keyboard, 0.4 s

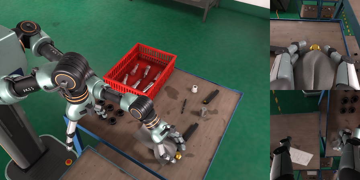R -152 577 388, 0 100 0, 55 0 83, 126, tips 0 -75 146, 12 74 147, -12 74 147. L 161 794 418, 59 69 -42, -58 0 -82, 48, tips 0 33 146, 12 -32 147, -12 -32 147. Camera 1788, 0 72 69, 100 0 0

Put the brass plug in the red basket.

L> x11 thumb 0 -5 0 index 0 5 0 middle 0 5 0
